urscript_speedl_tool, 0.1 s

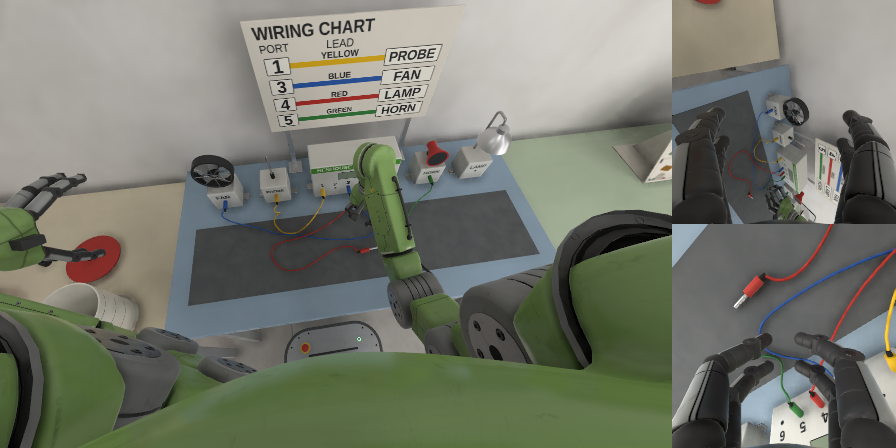R 87 699 384, 1 100 0, -89 0 45, 24, tips 18 -20 146, 18 20 147, -18 20 146, -18 -20 146. L -487 429 232, 1 71 71, 4 -71 71, 126, tips 18 74 147, 18 -74 147, -18 -74 147, -18 74 147. Base. Head -9 63. Camera 778, 0 89 45, 100 0 0

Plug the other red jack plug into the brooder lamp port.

speedl(in_tool([0.076, -0.035, 0.016, -0.02, 0.04, 0.69]), a=5) # right
rq_move(207) # right
set_thumb([0.000, 0.000, 0.000]) # right
set_index([0.000, 0.000, 0.000]) # right
set_middle([0.000, 0.000, 0.000]) # right
set_ring([0.000, 0.000, 0.000]) # right
speedl(in_tool([0.000, 0.000, 0.000, 0.00, 0.00, 0.00]), a=5) # left
rq_move(0) # left
set_thumb([0.000, 0.000, 0.000]) # left
set_index([0.000, 0.000, 0.000]) # left
set_middle([0.000, 0.000, 0.000]) # left
set_ring([0.000, 0.000, 0.000]) # left
set_base([0.000, 0.000, 0.00])
set_head([0.00, 0.00])
